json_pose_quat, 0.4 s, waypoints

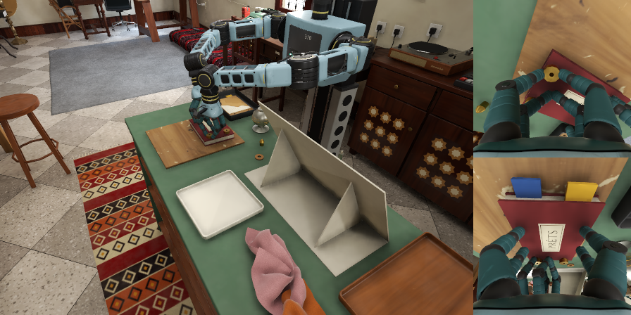R 538 -33 56, 0 40 -92, -100 -1 0, 80, tips 18 -48 131, 19 48 131, -19 48 132, -19 -48 131. L 561 68 49, 0 -1 -100, 49 -87 1, 17, tips 19 15 130, 19 -17 130, -19 -5 126, -19 6 127. Base. Camera 892 888 621, -37 -69 -62, -88 47 0
{"right": {"position": [0.538, -0.033, 0.056], "rotation": [0.143, -0.697, 0.688, 0.143], "gripper": 0.080, "thumb": [0.018, -0.048, 0.131], "index": [0.019, 0.048, 0.131], "middle": [-0.019, 0.048, 0.132], "ring": [-0.019, -0.048, 0.131]}, "left": {"position": [0.561, 0.068, 0.049], "rotation": [0.003, 0.968, 0.251, 0.000], "gripper": 0.017, "thumb": [0.019, 0.015, 0.130], "index": [0.019, -0.017, 0.130], "middle": [-0.019, -0.005, 0.126], "ring": [-0.019, 0.006, 0.127]}, "base": [0.000, 0.000, 0.000]}

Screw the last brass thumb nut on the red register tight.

{"right": {"position": [0.538, -0.033, 0.046], "rotation": [0.146, -0.701, 0.681, 0.150], "gripper": 0.066, "thumb": [0.019, -0.043, 0.132], "index": [0.019, 0.040, 0.132], "middle": [-0.019, 0.049, 0.132], "ring": [-0.019, -0.048, 0.132]}, "left": {"position": [0.560, 0.079, 0.048], "rotation": [0.002, 0.999, -0.032, 0.000], "gripper": 0.003, "thumb": [0.019, -0.004, 0.121], "index": [0.019, 0.012, 0.115], "middle": [-0.019, 0.012, 0.116], "ring": [-0.019, -0.012, 0.117]}}
